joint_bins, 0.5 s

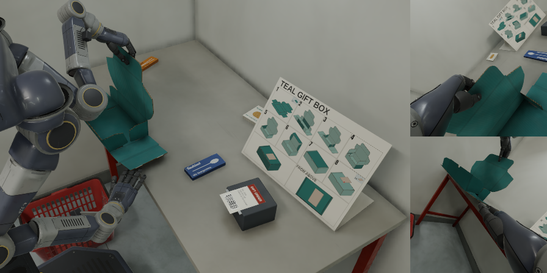R joints -8 -40 4 93 105 -35 -122, 266 -81 750, 38 33 -87, 66 57 50, 29, tips 56 104 74, 27 143 98, 4 153 103, -18 145 98, -40 123 85. L joints -38 56 65 118 -21 -112 -62, 468 207 1063, 9 -3 -100, -93 36 -9, 0, tips 17 -62 119, 21 -75 126, 4 -68 127, -12 -65 120, -27 -87 110. Torso joints 633. Base. Camera -60 -914 1774, 47 59 -66, 78 -62 0

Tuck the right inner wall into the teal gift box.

81 155 172 122 97 98 172 76 128 128 128 128 128 128 128 128 127 128 128 128 128 128 128 128 128 128 128 128 128 128 0 128 128 128 128 128 128 128 128 128 128 128 128 128 128 128 128 128 128 128
